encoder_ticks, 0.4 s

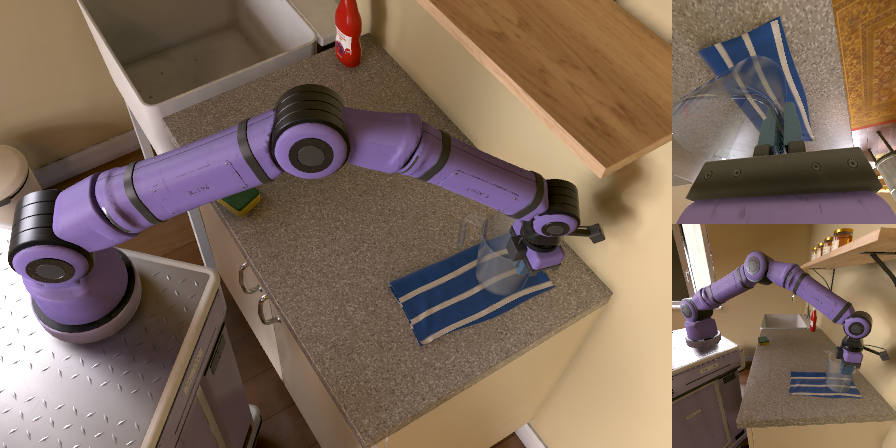R joints 69 60 -11 60 15 62 -21, 465 -839 126, 6 3 -100, -87 -50 -6, 6. Camera -276 -677 1239, 55 15 -82, 24 -97 -1
2828,2729,1920,2730,2219,2756,1804,6

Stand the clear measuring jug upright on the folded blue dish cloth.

2828,2730,1920,2728,2219,2757,1805,44
